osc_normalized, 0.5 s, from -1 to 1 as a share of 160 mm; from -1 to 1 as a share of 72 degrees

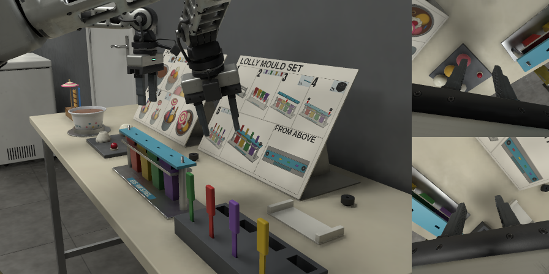R 500 -87 155, 28 5 -96, 81 -56 21, 52. L 495 251 161, 0 0 -100, -84 -55 0, 46. Base. Camera 12 -776 374, 53 80 -27, 84 -55 -1

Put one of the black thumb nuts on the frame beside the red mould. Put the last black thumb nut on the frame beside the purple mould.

[0.478, -0.586, -0.098, 0.153, -0.146, -0.296, 0.10, 0.299, -0.355, -0.323, 0.000, 0.003, 0.583, 0.16, 0.000, 0.000, 0.000]
